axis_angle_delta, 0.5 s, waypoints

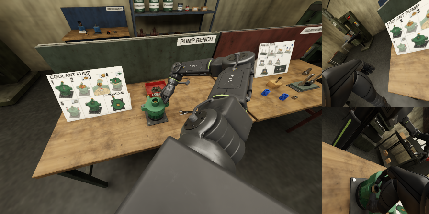R 339 -483 121, 17 9 -98, -12 99 7, 14, tips 14 20 90, 14 58 92, 6 36 62, -8 34 56, -18 33 50. L 560 102 305, 0 0 -100, -100 0 0, 81, tips 13 10 103, 18 -89 104, 3 -90 105, -11 -90 102, -24 -88 86. Base. Head -56 48. Camera 99 -68 598, 38 -56 -74, -83 -56 0

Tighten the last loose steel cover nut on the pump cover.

right position: 0.0 0.0 0.0; rotation: 0.13 0.04 0.99 0.6; gripper: 0.8; thumb: 0.0 0.1 0.0; index: 0.1 -1.0 0.0; middle: 0.0 0.0 0.0; ring: 0.0 0.0 0.0; little: 0.0 0.0 -0.1
left position: -0.1 0.0 0.0; rotation: -0.78 -0.56 0.28 0.1
base: 0.0 0.0 0.0
head: 0.1 0.0
